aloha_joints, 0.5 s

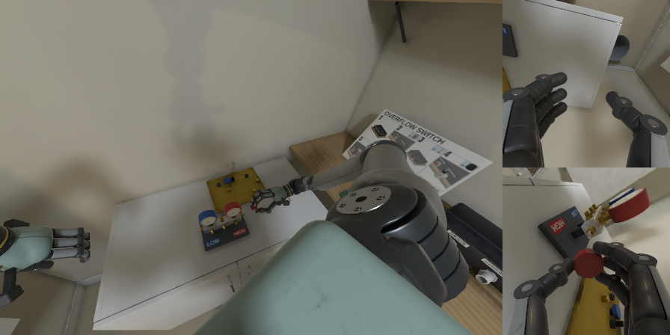R joints 36 73 -97 80 20 60 79, 412 -334 84, 30 92 -24, 50 6 86, 35, tips 0 -24 144, 23 18 145, 0 29 147, -23 18 145. L joints 119 47 -112 121 -75 7 62, 501 210 319, 19 -4 -98, 19 98 0, 52, tips 0 36 145, 23 -34 147, 0 -34 147, -23 -34 147. Torso joints 829. Base. Head -40 46. Camera 116 -53 757, 53 -45 -72, -64 -77 0
[2.076, 0.818, -1.947, 2.110, -1.303, 0.122, 1.077, 0.41, 0.000, 0.036, 0.145, 0.023, -0.034, 0.147, 0.000, -0.034, 0.147, -0.023, -0.034, 0.147, 0.632, 1.282, -1.697, 1.402, 0.357, 1.053, 1.378, 0.28, 0.000, -0.024, 0.144, 0.023, 0.018, 0.145, 0.000, 0.029, 0.147, -0.023, 0.018, 0.145, 0.829, 0.000, 0.000, 0.000, -0.695, 0.798]

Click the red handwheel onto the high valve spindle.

[2.076, 0.817, -1.947, 2.108, -1.303, 0.122, 1.077, 0.41, 0.000, 0.036, 0.145, 0.023, -0.034, 0.147, 0.000, -0.034, 0.146, -0.023, -0.034, 0.147, 0.242, 1.105, -1.310, 1.188, 0.665, 1.302, 1.822, 0.16, 0.000, -0.012, 0.140, 0.023, 0.017, 0.145, 0.000, 0.010, 0.142, -0.023, 0.016, 0.144, 0.829, 0.000, 0.000, 0.000, -0.693, 0.798]
